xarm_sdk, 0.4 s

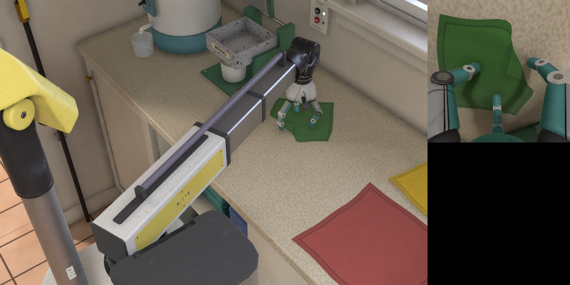R 303 -689 915, 0 5 -100, 88 47 2, 88, tips 0 -45 146, 54 31 147, -44 21 145. Camera -737 270 2114, 63 -39 -67, -57 -82 -6
arm.set_servo_cartesian([303.0, -688.6, 915.4, 178.6, -2.7, 117.9])
arm.set_gripper_position(528)
arm.move_thumb(0.0, -45.0, 146.3)
arm.move_index(54.2, 31.3, 147.1)
arm.move_middle(-44.3, 20.7, 145.1)

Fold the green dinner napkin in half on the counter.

arm.set_servo_cartesian([292.6, -640.1, 917.1, 176.2, -7.4, 118.1])
arm.set_gripper_position(544)
arm.move_thumb(0.0, -44.6, 146.7)
arm.move_index(61.3, 35.1, 148.3)
arm.move_middle(-39.1, 22.7, 146.4)
